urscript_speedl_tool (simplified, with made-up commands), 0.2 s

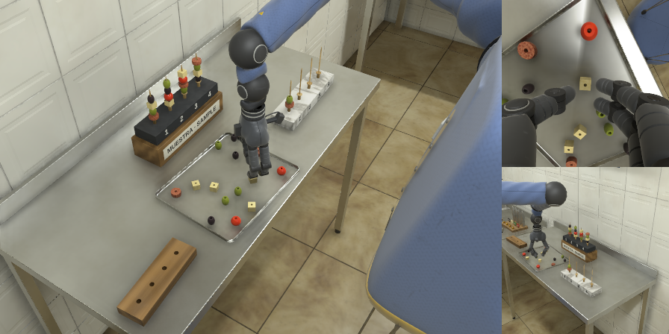R 10 1001 1012, 0 100 0, 34 0 -94, 26, tips 0 -25 177, 15 24 178, -15 23 178. Base. Camera 1070, 0 71 71, 100 0 0

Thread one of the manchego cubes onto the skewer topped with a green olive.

speedl(in_tool([-0.004, -0.002, 0.071, 0.00, 0.00, 0.05]), a=5)
rq_move(211)
set_thumb([0.000, 0.000, 0.000])
set_index([0.000, 0.000, 0.000])
set_middle([0.000, 0.000, 0.000])
set_base([0.000, 0.000, 0.00])
